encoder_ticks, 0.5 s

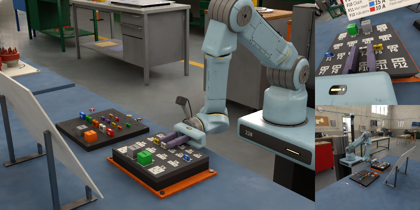R joints -7 50 -10 136 36 -112 -136, 592 -6 58, 100 1 -7, 1 -100 0, 23. Torso joints 509. Base. Camera 1204 792 537, -56 -75 -35, -80 60 -2
1966,2613,1935,3598,2459,779,499,23,509,0,0,2048

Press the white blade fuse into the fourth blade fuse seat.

1961,2590,1922,3605,2435,805,490,24,509,0,0,2048
